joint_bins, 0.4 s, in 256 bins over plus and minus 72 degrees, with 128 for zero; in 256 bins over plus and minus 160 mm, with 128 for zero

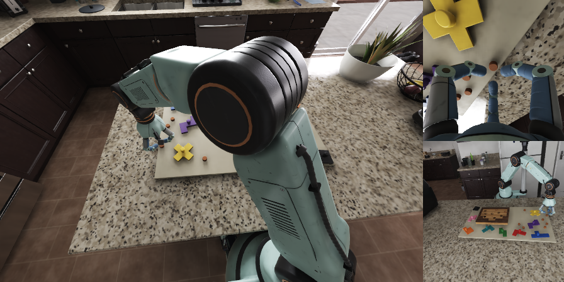R joints -44 29 85 -7 59 -42, 387 378 46, 0 0 -100, 2 100 0, 28, tips 0 -22 132, 19 11 132, -19 11 133. Torso joints 235. Base. Camera 44 202 554, 54 -6 -84, -11 -99 0

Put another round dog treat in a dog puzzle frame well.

128 131 130 128 123 128 50 128 128 128 128 128 128 128 128 128 128 128 128 128
